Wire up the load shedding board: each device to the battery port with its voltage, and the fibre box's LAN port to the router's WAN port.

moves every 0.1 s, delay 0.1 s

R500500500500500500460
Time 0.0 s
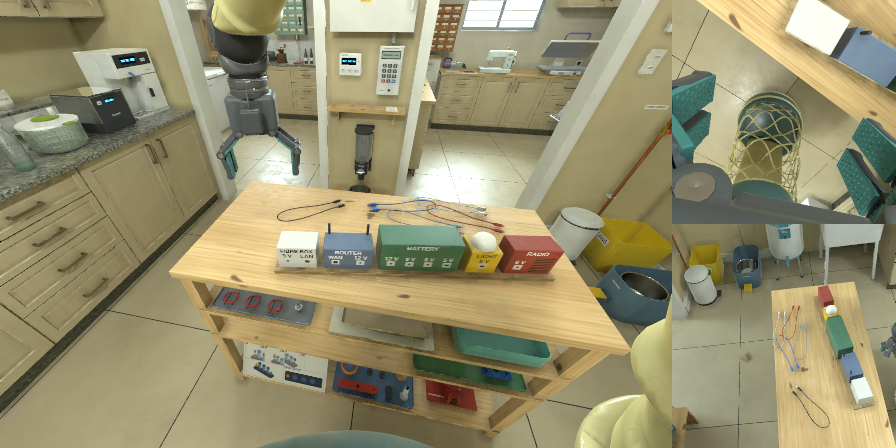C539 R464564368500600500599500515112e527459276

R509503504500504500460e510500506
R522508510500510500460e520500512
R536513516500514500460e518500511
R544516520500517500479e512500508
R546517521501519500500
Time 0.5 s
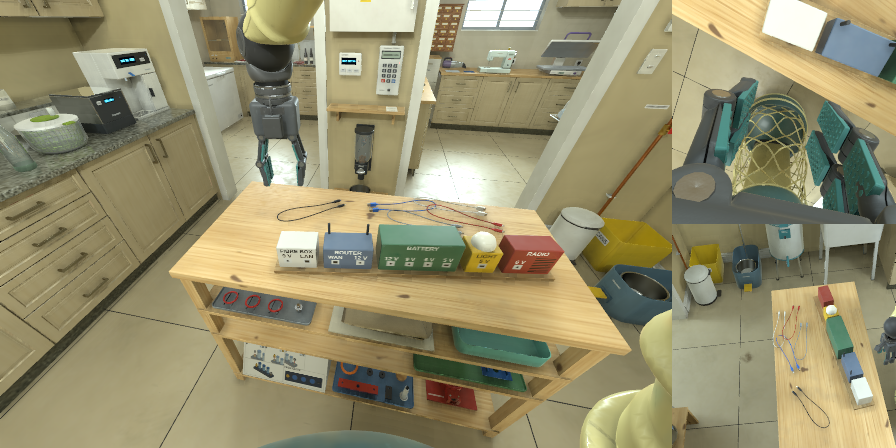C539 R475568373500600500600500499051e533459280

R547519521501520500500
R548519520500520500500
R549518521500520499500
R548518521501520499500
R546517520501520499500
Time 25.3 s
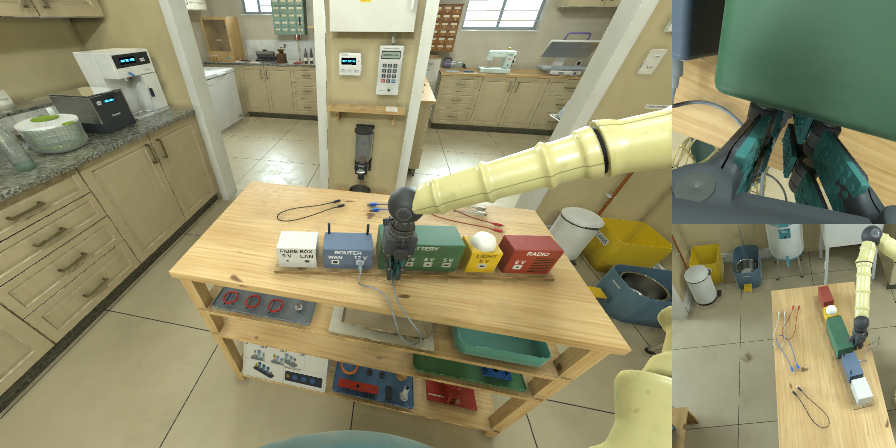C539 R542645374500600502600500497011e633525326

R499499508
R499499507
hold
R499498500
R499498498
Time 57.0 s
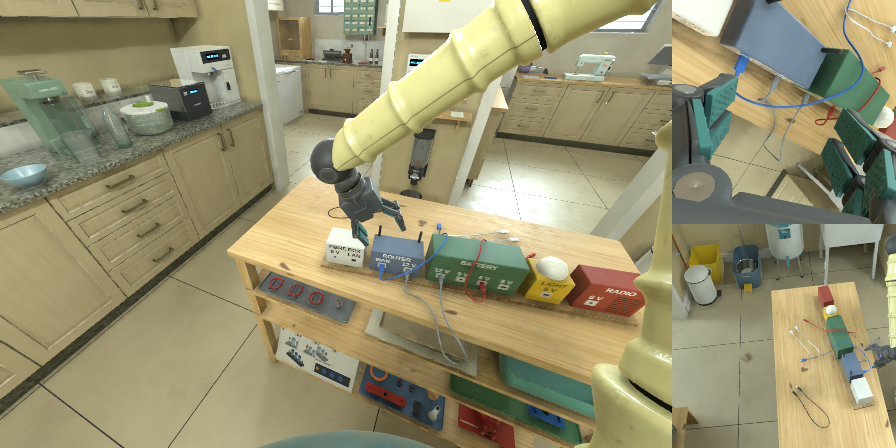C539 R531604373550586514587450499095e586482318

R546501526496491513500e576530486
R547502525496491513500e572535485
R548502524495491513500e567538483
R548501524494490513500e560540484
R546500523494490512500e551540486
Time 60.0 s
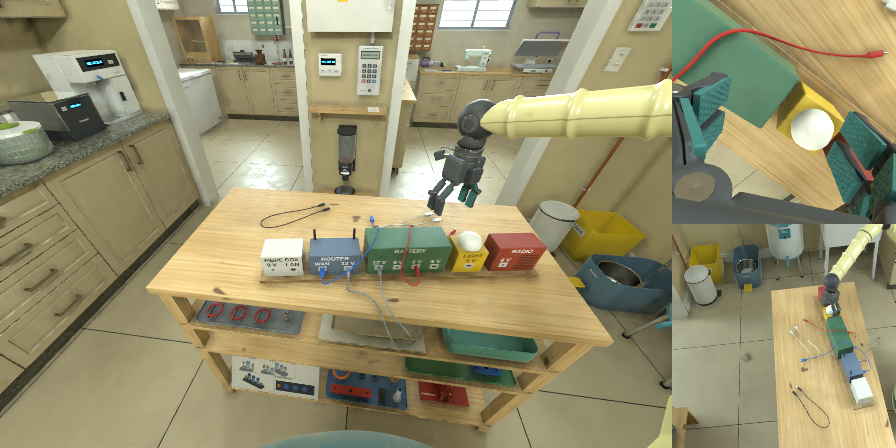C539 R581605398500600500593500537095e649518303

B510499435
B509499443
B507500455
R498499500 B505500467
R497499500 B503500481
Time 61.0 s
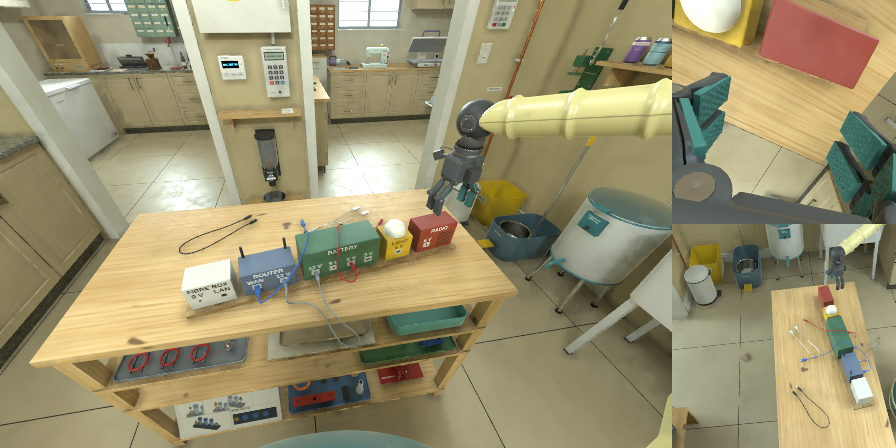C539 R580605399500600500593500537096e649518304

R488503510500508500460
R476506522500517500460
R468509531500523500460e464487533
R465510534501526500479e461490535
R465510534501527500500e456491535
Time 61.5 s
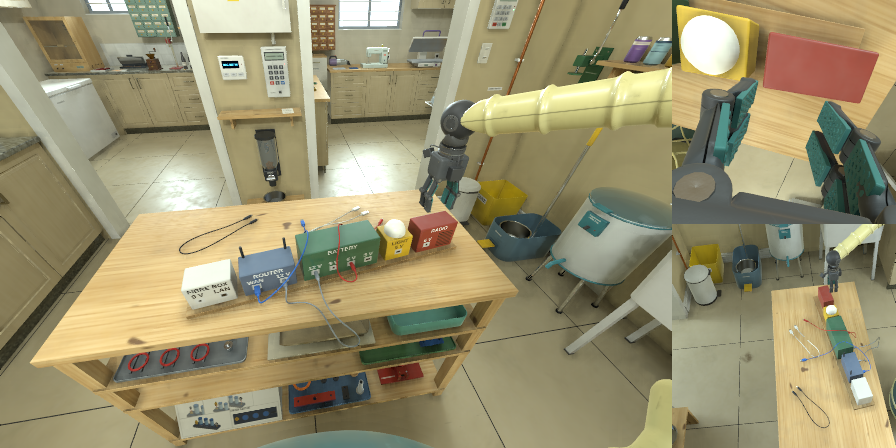C539 R572607407500600500599500516053e639514313

R465511534501528500500e455493534
R464511535502528500500e455496532
R462509536502528500500e453498532
R463509536501527500500e452502531
R465511535501526500500e452504529
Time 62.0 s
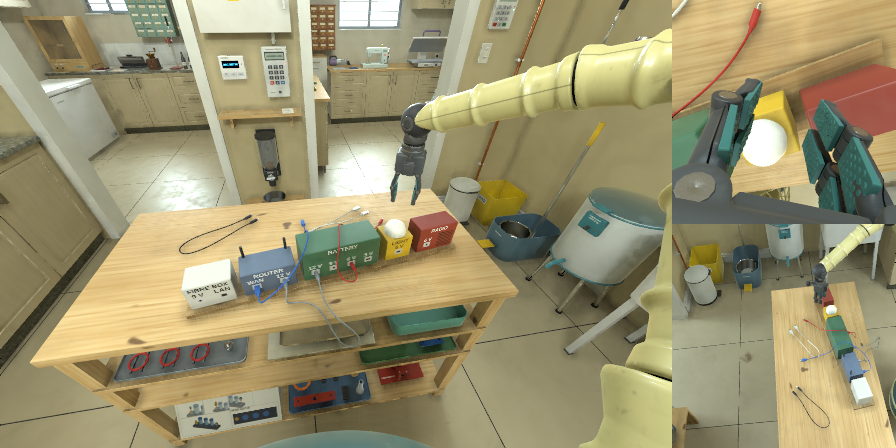C539 R553613426501600501593499464050e613511332

R467515535502525500500e453509528
R467519535502524500500e454514528
R468526533501520500500e457521528
R471532529501516500500e462525526
R476535525501512500500e468528523
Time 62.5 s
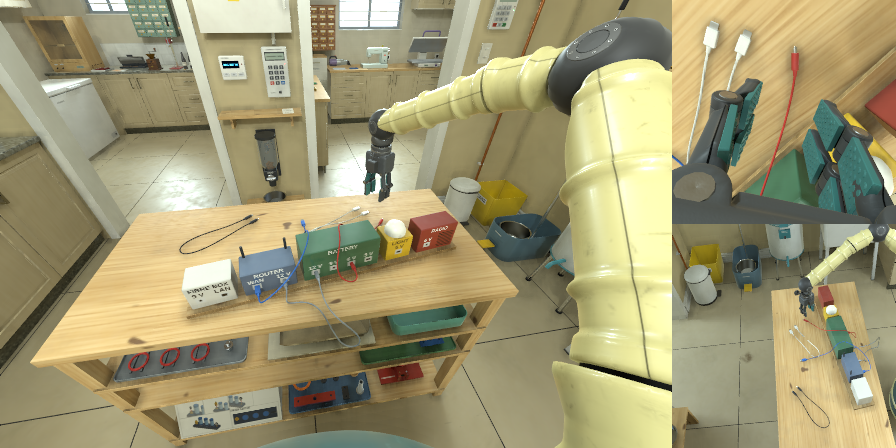C539 R535623445502600500569499427050e588518348

R480533522501508500500e473528520
R484527517501506500500e479524515
R488520512501504500500
R494510506
hold
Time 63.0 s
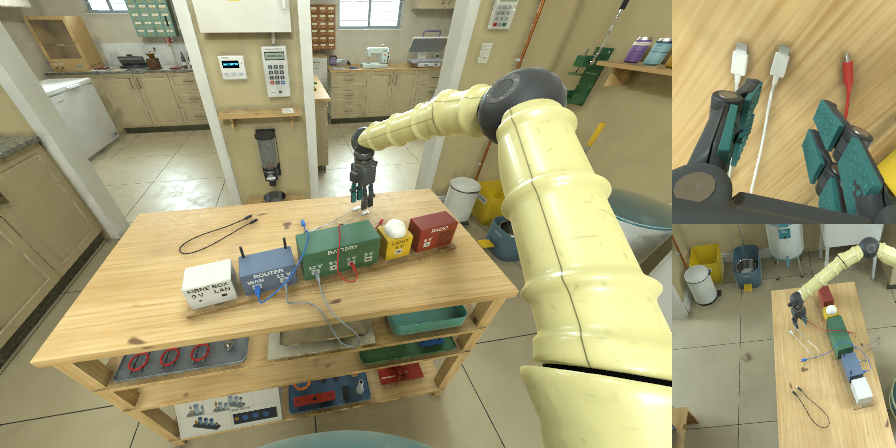C539 R525639455503600500557498418050e573531357

R501499500
hold
hold
hold
R500499499
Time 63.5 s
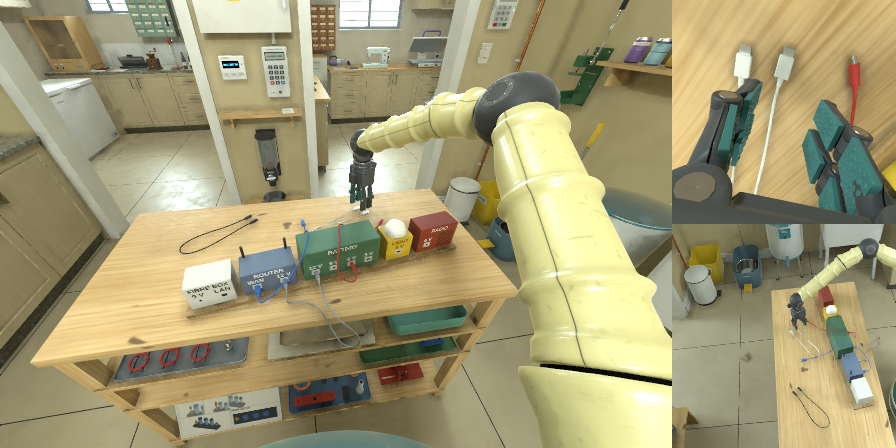C539 R524640456502600501557499418050e573532358

R501499499
hold
hold
hold
R504510506497500505480
R508519513494499509500
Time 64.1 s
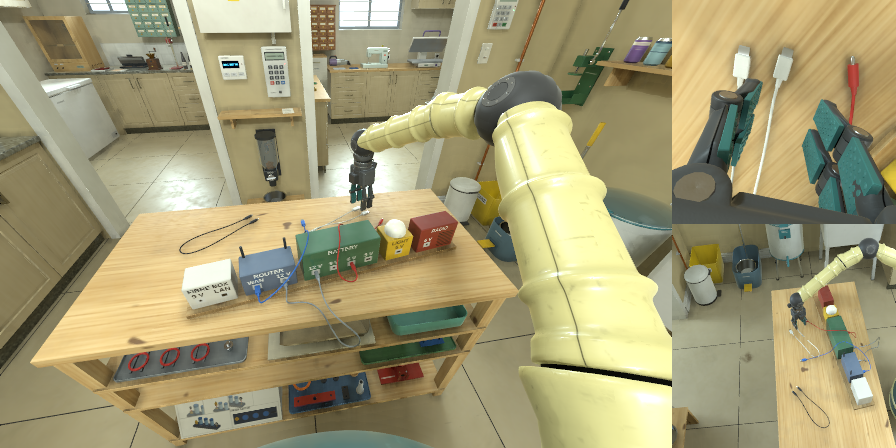C539 R525640456502600501557499418050e573532358

R509523513495499508500
R505520507497499505500
R500515501
R497513498500500501500
R497514499
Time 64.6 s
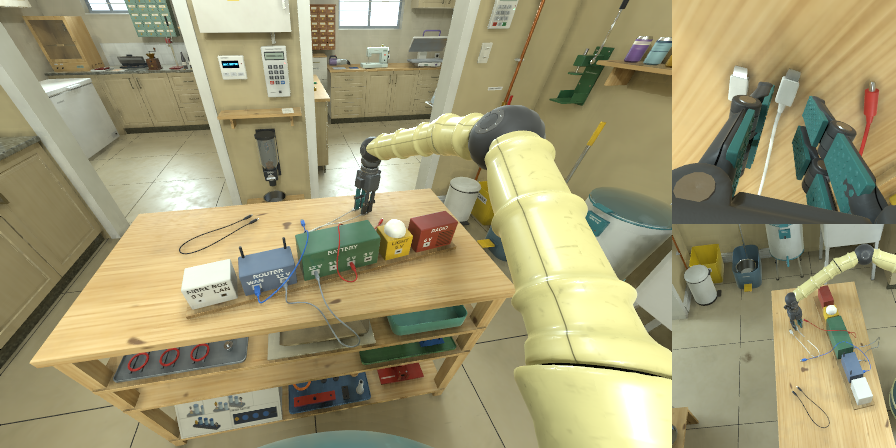C539 R527649460492599493558499419030e576545362

R498514500
R499508500
hold
hold
R500501500500500500470
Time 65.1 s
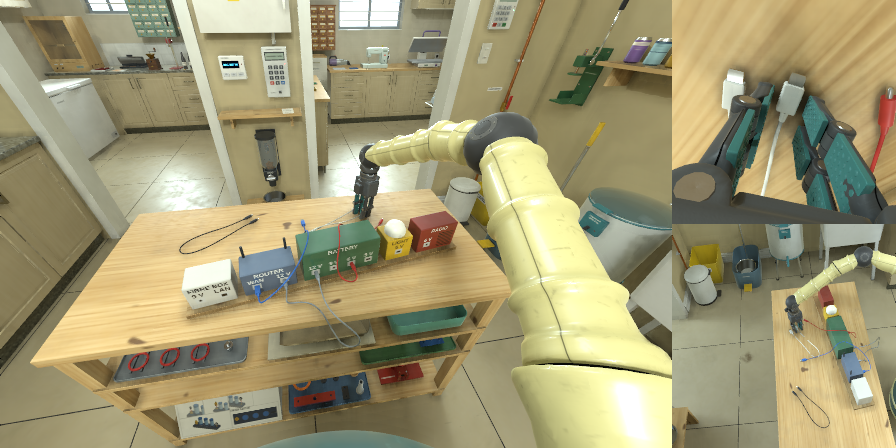C539 R527655460491599493558500418030e575548363

hold
hold
hold
R499499500e503503500
R500494500
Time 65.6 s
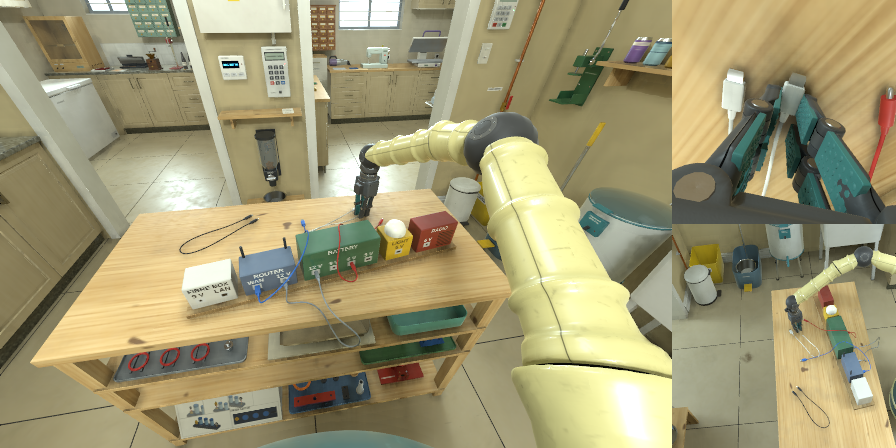C539 R527655460491599493558500418016e575548363

R501487500
R500477499
R499473499
R499481499
R500494499
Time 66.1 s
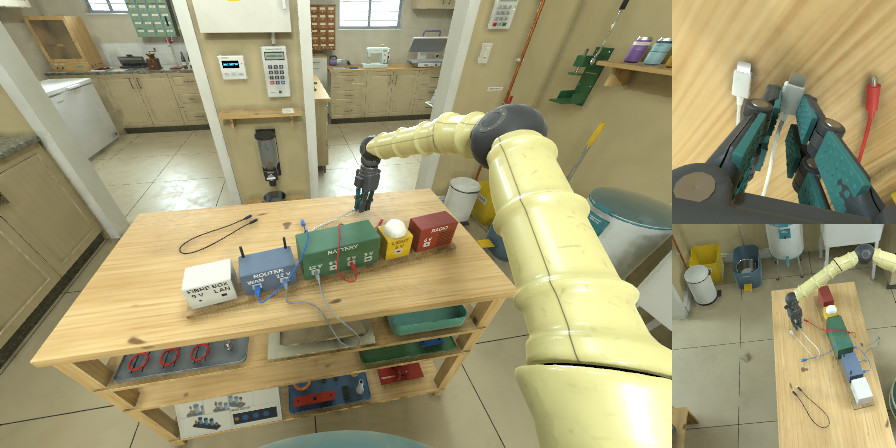C539 R527646460491599494558500418016e577544361

hold
hold
hold
R491485496500492500500
R481470493500484500500
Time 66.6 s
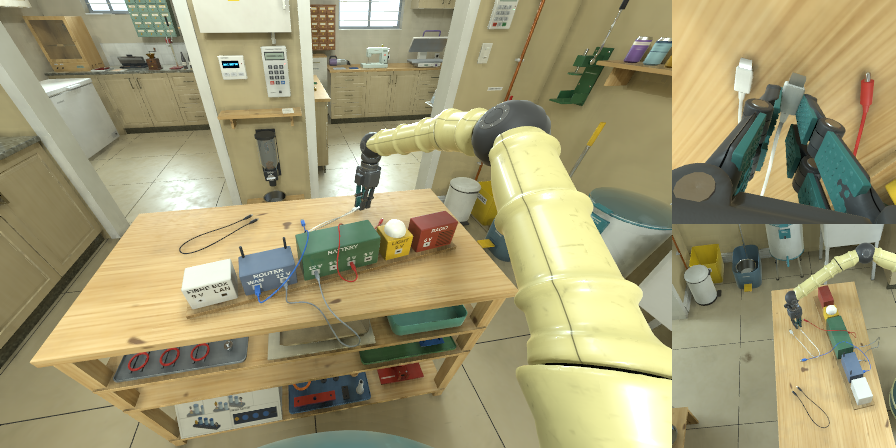C539 R527645460491599493558500418016e577543361

R473457490500477500500e492481495
R468452486500472499500e491481495
R462454484500466499500
R455462481501462499500
R447472477501460499500
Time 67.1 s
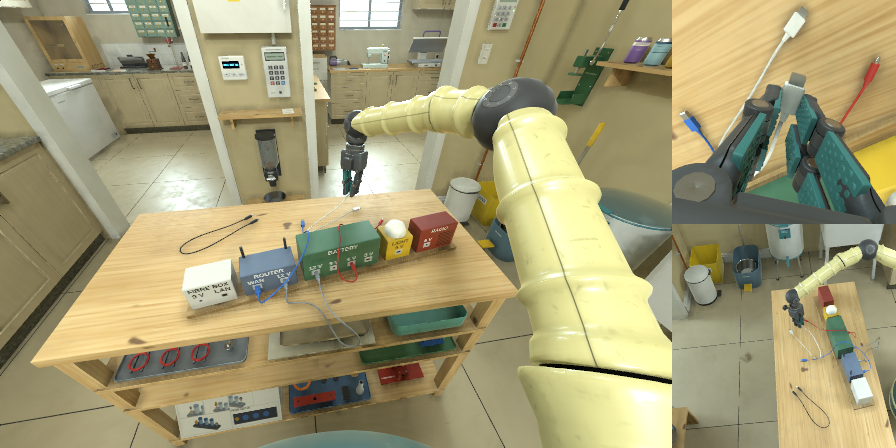C539 R512624454495599491588500453016e572533359

R444481473502459499500e478489497
R441489471503459500500e480493498
R441495470503459501500e479495499
R440497469502459502500e478496499
R440497469502460502500e478498500
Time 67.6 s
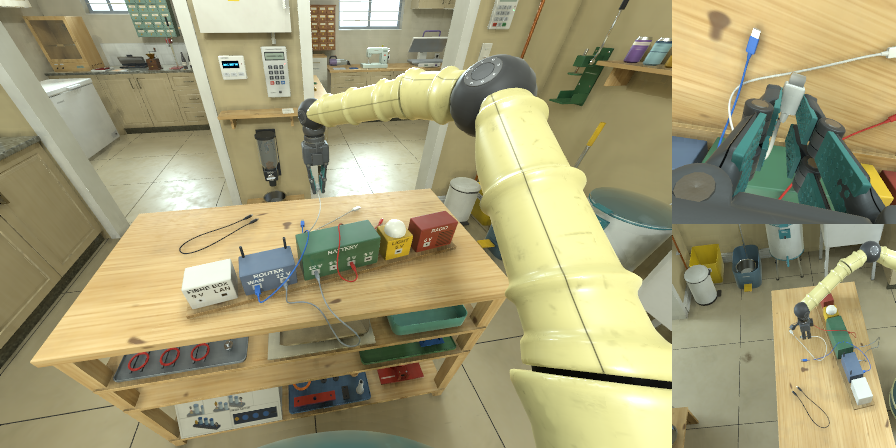C539 R481614439503600495596499529016e560526357

R440498470503460502500e477501501
R438501470502459503500e474506502
R442507470501461503500e474510503
R446513471501463503500e475512503
R452520473501467502500e476517505
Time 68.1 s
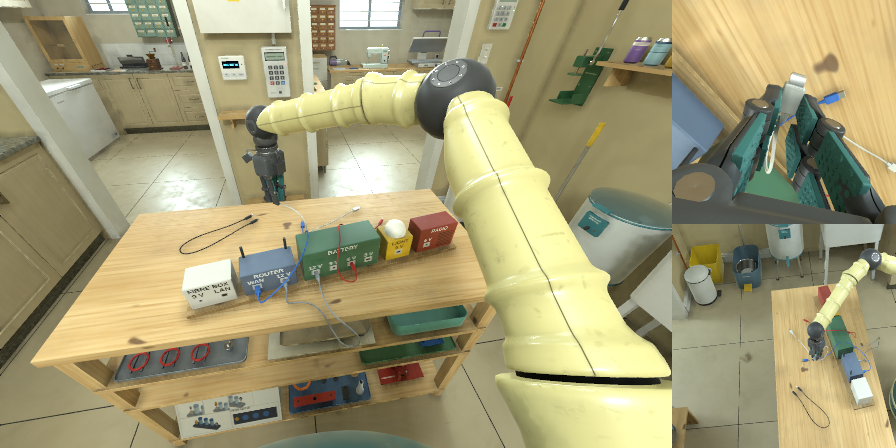C539 R449615422501600500549500587016e546528357

R458527476500471502500
R462534479500474502500
R464537480500477501500
R467540479500479500500e475528504
R468540479501480501500e477529504
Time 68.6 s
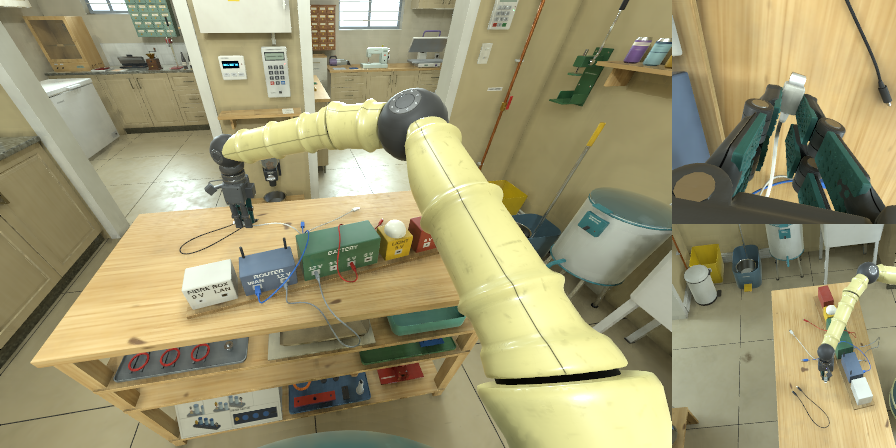C539 R426630409498600500496500600016e531539360

R472537482501482501500
R478531485500486500500
R485524490500491500500
R491519494500495501500
R497517498500497501500
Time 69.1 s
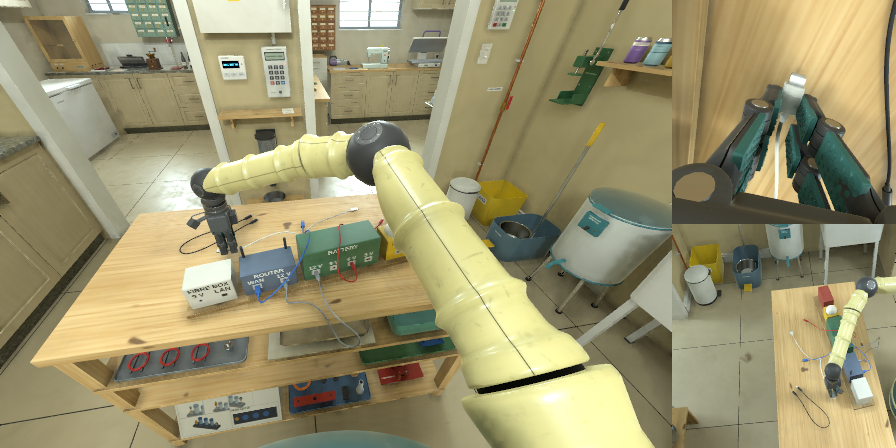C539 R412649401498600499467500595016e520552360

R500516500e500511502
R499509500e500509502
R500503500
hold
hold
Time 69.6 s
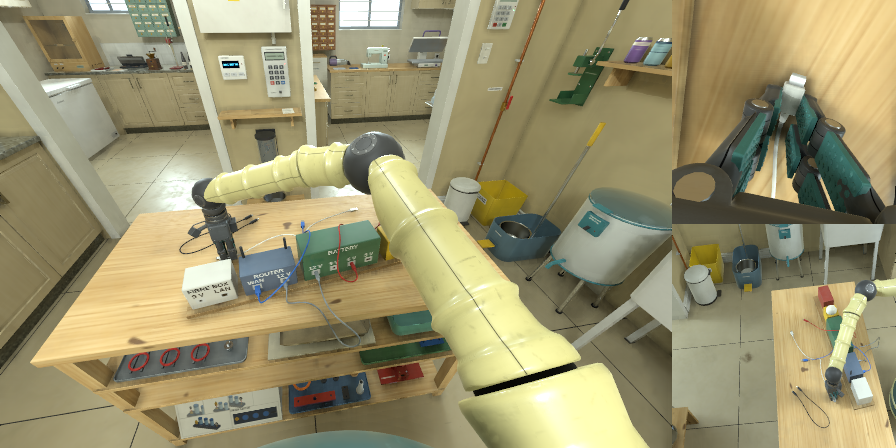C539 R411655400497600499465500594016e519556361

hold
hold
R500500500500500500514
R500500500500500500513
hold
hold
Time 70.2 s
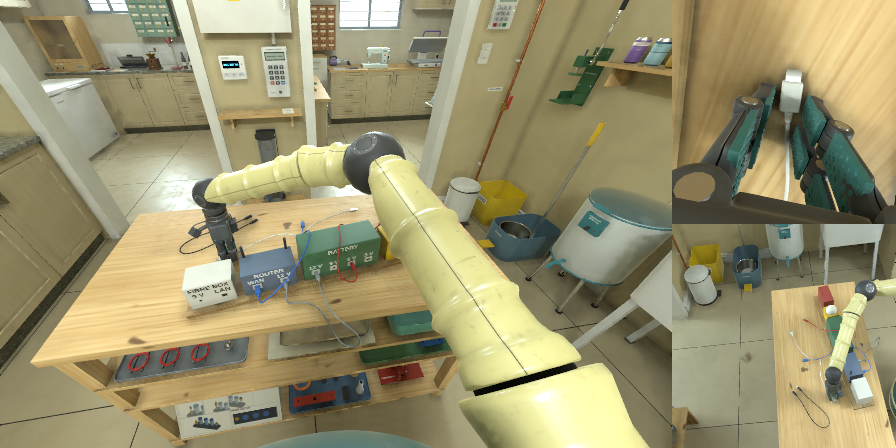C539 R411655400497600499465500594030e519556361

R500491499500502500500
R501475500500505500500
R505460503500510500521
R511453507500517500500e513471496
R522459513500525500500e518473498
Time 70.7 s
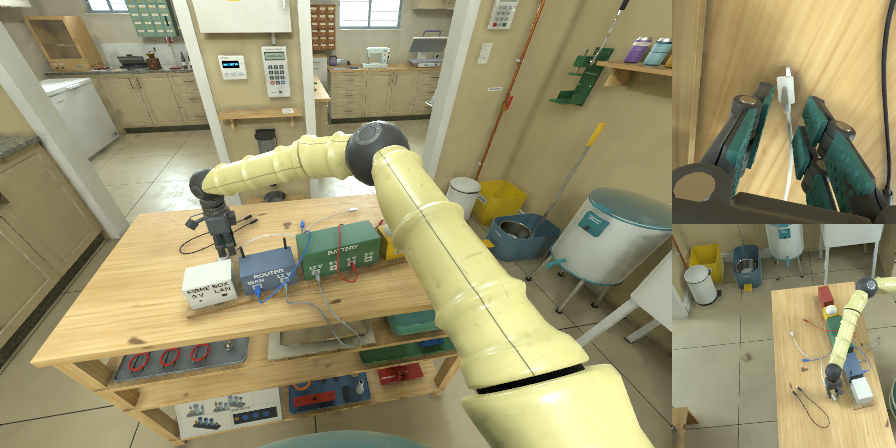C539 R412646401497600500472499596031e520549360

R535475521500533499500e525477499
R543489527499537500500e527483501
R545497529499538500500e528486500
R545501529500538500500e526491501
R547502530500537499500e526493501
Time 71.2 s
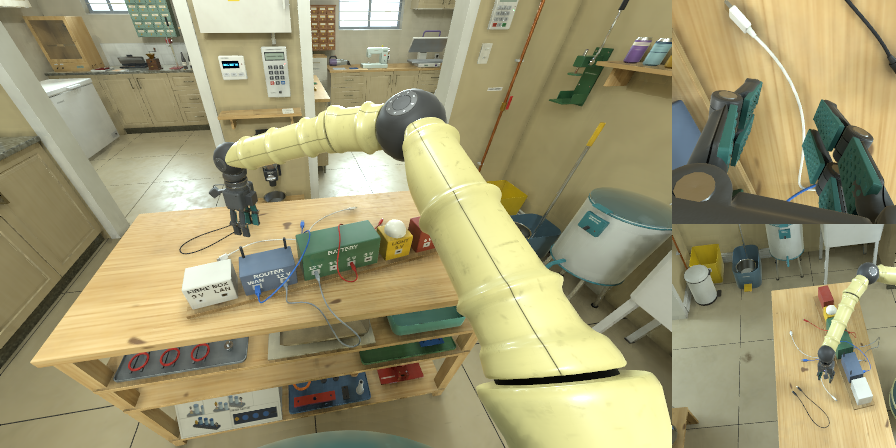C539 R431633412497600501533500594050e534538359

R547505529500535500500e524494501
R545506528500533500500e521495501
R543507526500530499500e519498501
R542508526500527499500e518500501
R537510523500522500500e516502501
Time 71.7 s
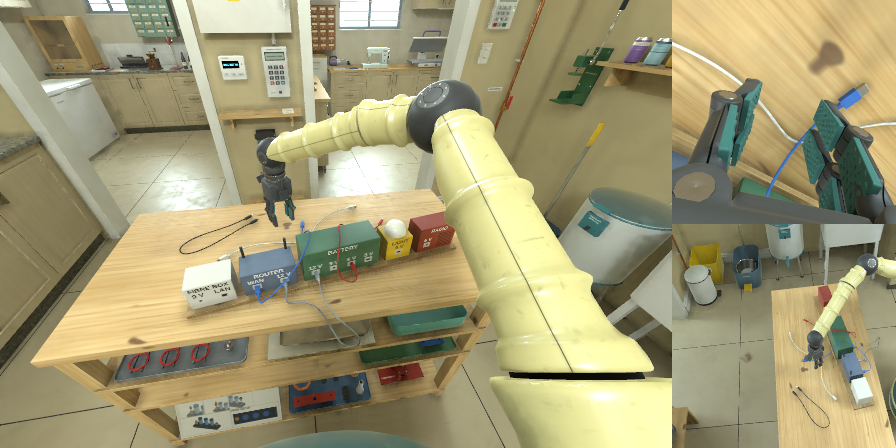C539 R455636428499600502584500555050e547535360

R529508518500517500500e512503501
R518505511500511499500
R507502504
hold
hold
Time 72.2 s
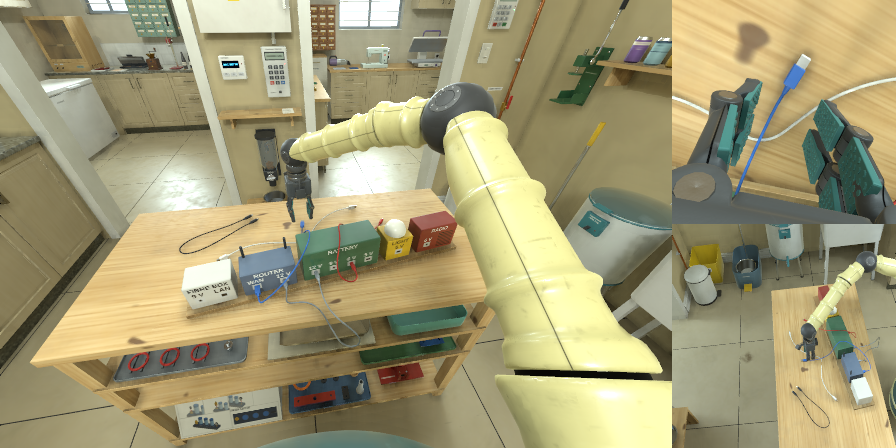C539 R469640436500600502595500530050e552536361

R499513504501510500478
R498526507500519500500
R498529505500517500500
R500523503500511500500e495513504
R500517501
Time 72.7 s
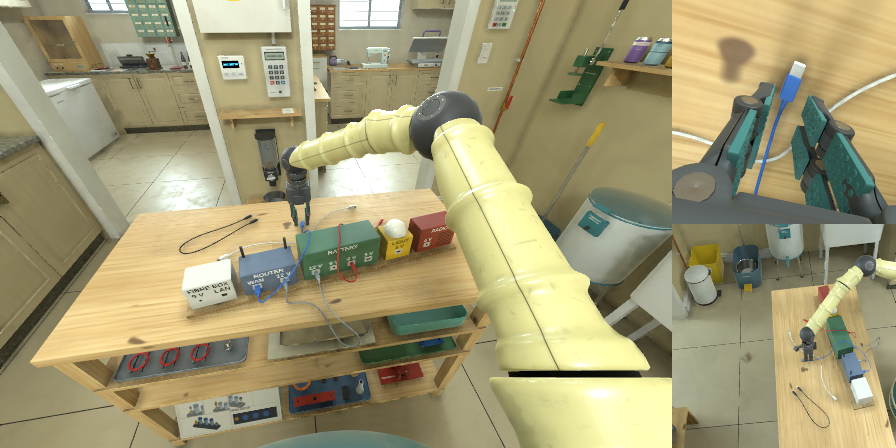C539 R468648438500600502599499511028e548540362

R500514500
R498510500
R498503499501500500472
hold
R501499500500500500500
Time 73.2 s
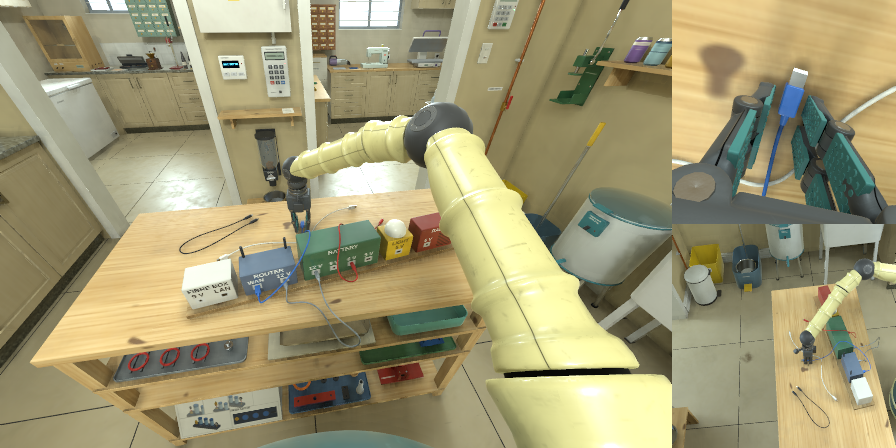C539 R468655439500600502600499507028e547544363

hold
hold
hold
hold
hold
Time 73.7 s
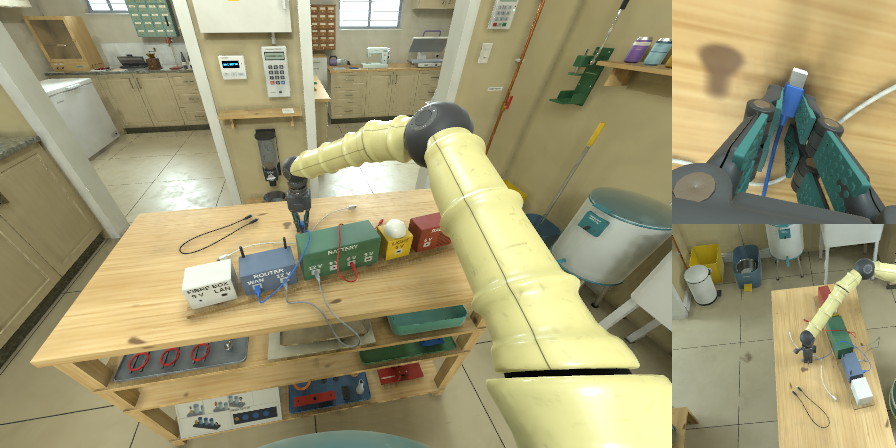C539 R468655439500600502600499507014e547544363

R500499500
R500493499
R499486499
R500478499
R501474499e506487496
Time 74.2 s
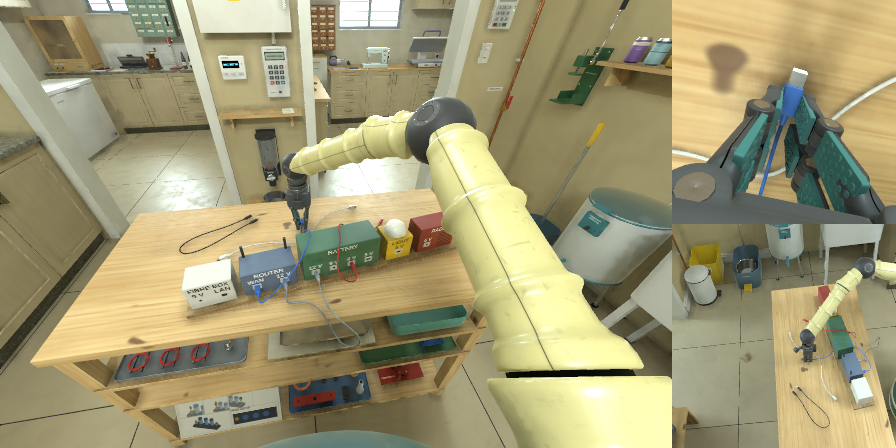C539 R468651439500600503600500507014e547542363

R501481500
hold
hold
hold
hold
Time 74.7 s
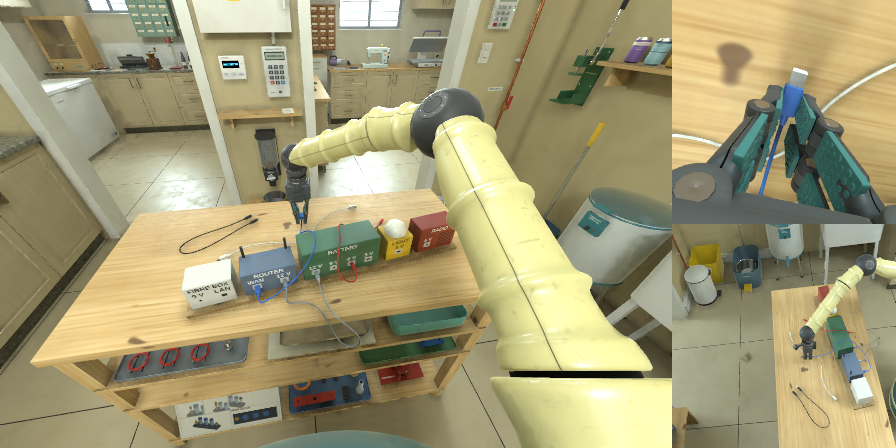C539 R468645439500600502600499507014e548538361

R499484492
R499468485500499500500
R499452479500498500500e513466487
R500444474500497500500e516463484
R500441473e516461481
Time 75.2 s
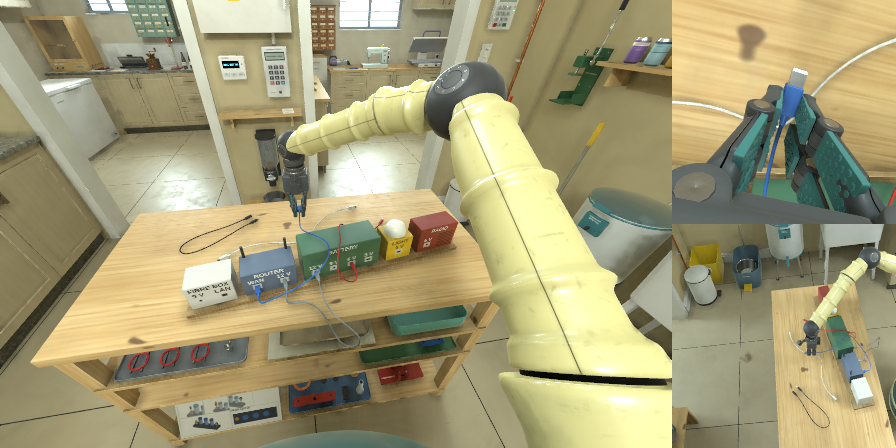C539 R468630432500600503600500509014e552529358

R500440471499498500500e516461479
R501440468500497500500e517461477
R502441466501497500500e519461474
R503443465503497501500e520462472
R504444465504497501500e522462469
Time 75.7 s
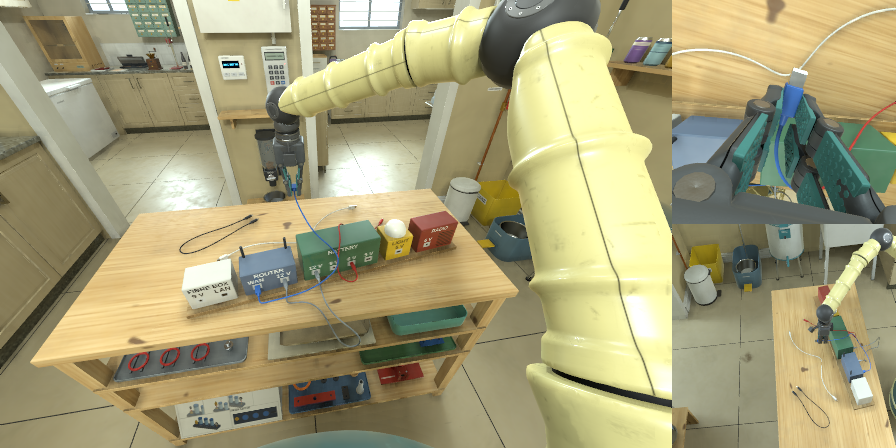C539 R469598415499600506599500514014e561506345

R505444462505498501500e523462466
R506443460507498502500e525462462
R507444459508498502500e526464459
R506445460508498502500e525468459
R507447459508497502500e526471457
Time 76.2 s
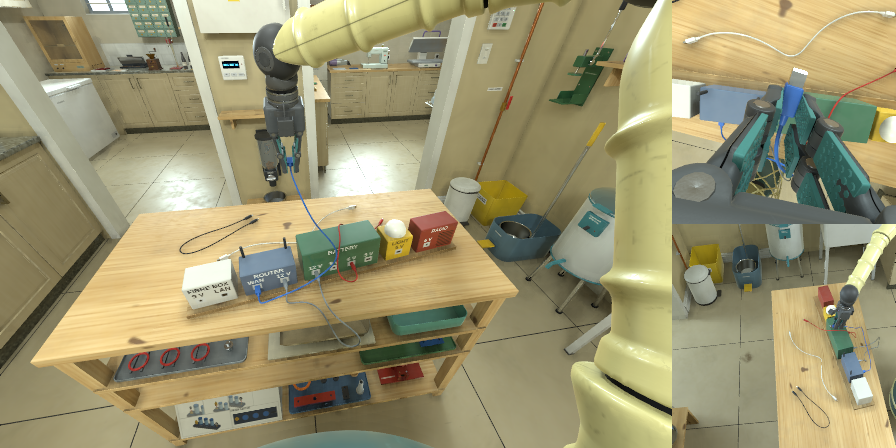C539 R472568394495598519598501518014e575486326

R508450457508497502500e527474456
R506452455508498503500e525477457
R503456453507498502500e522479458
R500473447504497501500e517484464
R496494441500497500500e512489472
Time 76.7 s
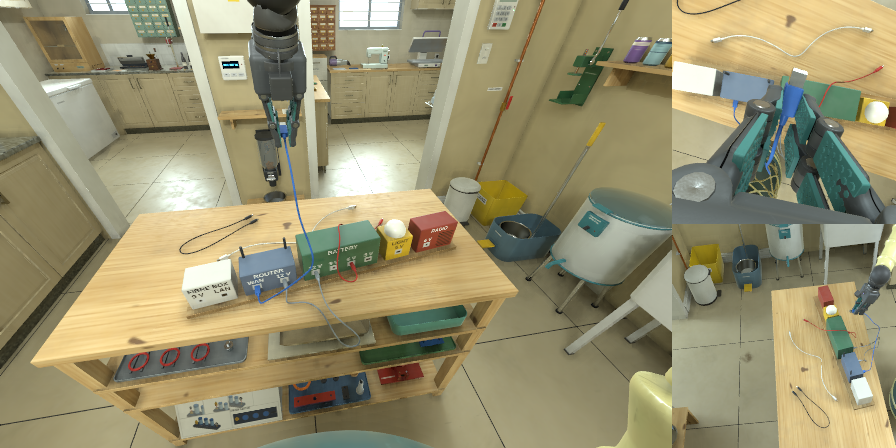C539 R475543369490594534597502523014e588472302

R492520445496497499500e501494487
R488540452492497497500e490498502
R485553458490498496500e482501513
R484556460489498497500e477503518
R485556461489498497500e473504520
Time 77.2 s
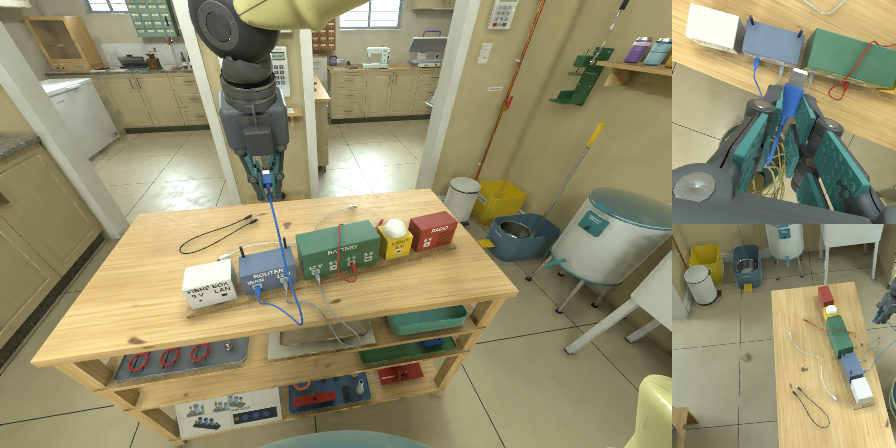C539 R470560342493597524596500528014e587468296

R485556462490498497500e469505522
R483556466491498497500e465507524
R480556471491498497500e459510527
R475558481492498498500e452514530
R470558492494499499500e446518532
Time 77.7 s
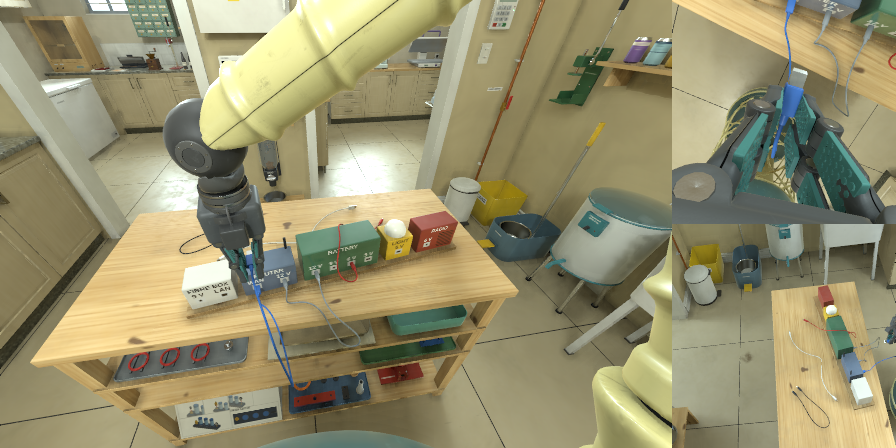C539 R461590325498600508595499531014e568471307

R466556504496499499500e443522532
R463554514e443526530
R461552521e445529527
R462550523500500501500e448531524
R467545521e455529520
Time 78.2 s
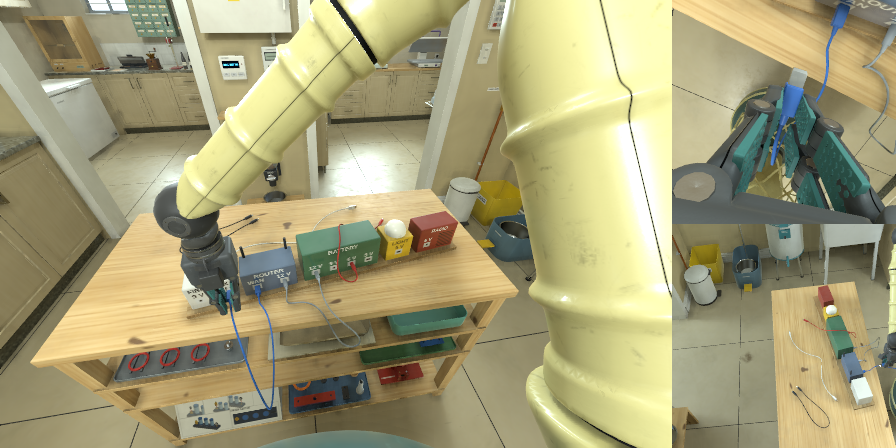C539 R443619330501600502595499532014e538483323

R473540518e463527516
R479536515e470525513
R484536514e474524512
R490532512e479520510
R495526511e486516508
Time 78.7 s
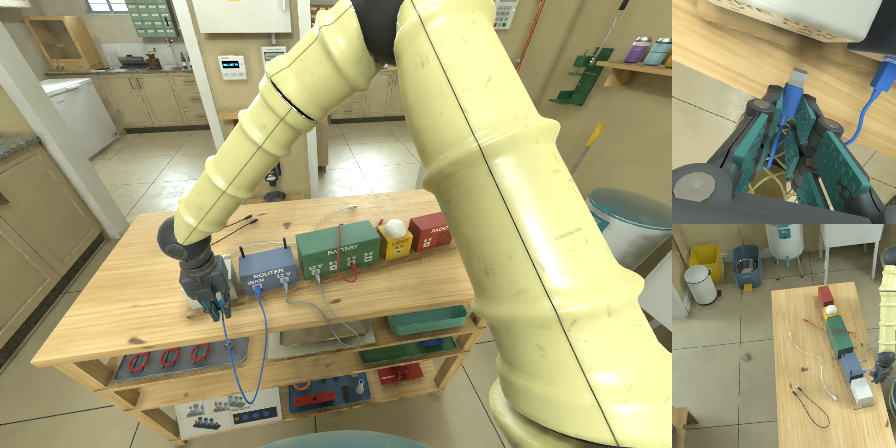C539 R431640339500600502595499532014e519498333

R498515506
hold
hold
hold
hold
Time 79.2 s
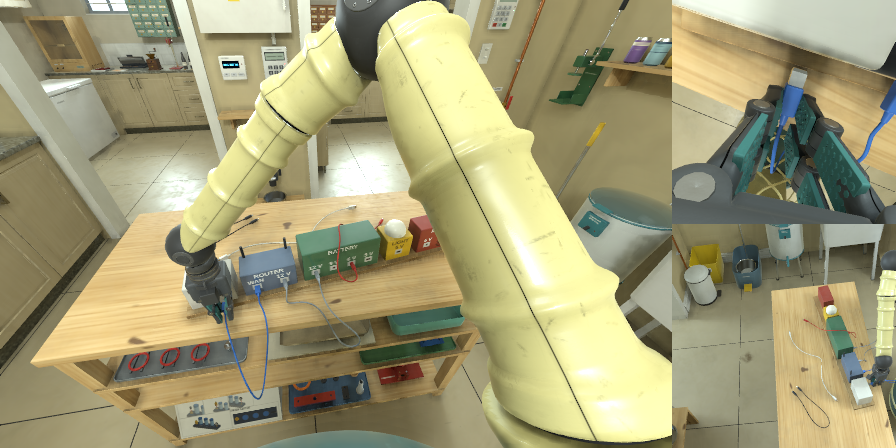C539 R430645341500600503595500532014e515502335

hold
hold
hold
hold
hold
